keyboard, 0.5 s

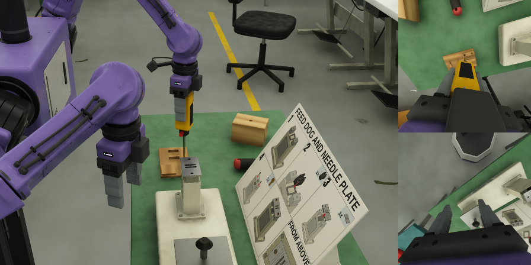R -124 541 685, 0 100 0, 34 0 94, 62. L -27 624 1137, 0 100 -2, -32 -2 -95, 46. Base. Camera 812, 1 52 86, 100 -2 0

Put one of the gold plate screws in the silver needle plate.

L> d1 r3 x10
